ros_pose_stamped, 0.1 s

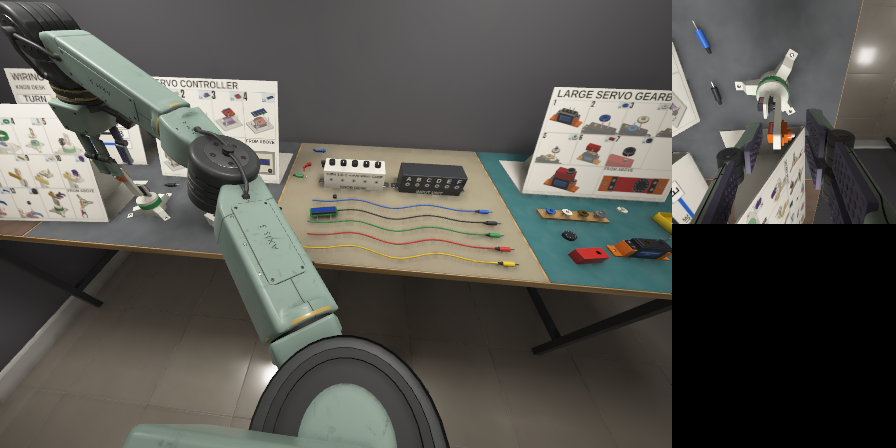R 645 570 180, 0 25 -97, -100 0 1, 39. Base. Camera 234 8 480, 66 7 -75, 10 -99 0
pose: {position: {x: 0.6455, y: 0.5701, z: 0.1802}, orientation: {x: -0.700, y: 0.703, z: 0.092, w: 0.089}}
gripper: {position: 0.0395}
base: {forward: 0.0000, left: 0.0000, turn_left: 0.000}

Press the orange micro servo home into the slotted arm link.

pose: {position: {x: 0.6454, y: 0.5742, z: 0.1660}, orientation: {x: -0.700, y: 0.702, z: 0.090, w: 0.092}}
base: {forward: 0.0001, left: 0.0000, turn_left: 0.000}
